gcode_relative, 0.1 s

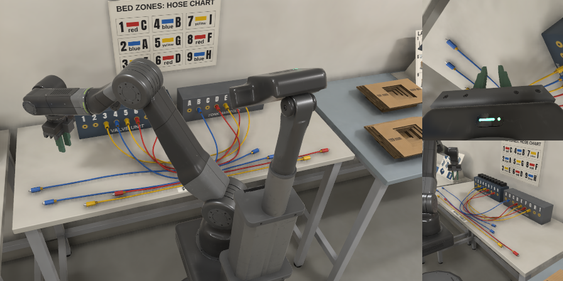R 468 434 117, 0 0 -100, 82 -58 0, 25. Base. Camera -611 331 1006, 71 -28 -65, -33 -94 6

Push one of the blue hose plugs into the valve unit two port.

G91 G1 X-13.2 Y21.8 Z0.0 A0.0 B0.2 C5.7 S24.8
